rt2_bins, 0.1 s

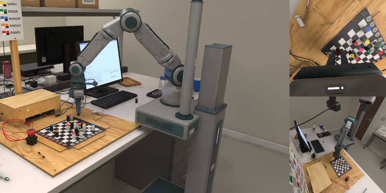R 426 368 80, 0 1 -100, -81 59 0, 15. Base. Camera -580 1248 622, 53 -78 -33, -82 -57 6

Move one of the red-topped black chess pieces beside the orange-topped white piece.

0 128 128 119 128 128 128 255 128 128 128
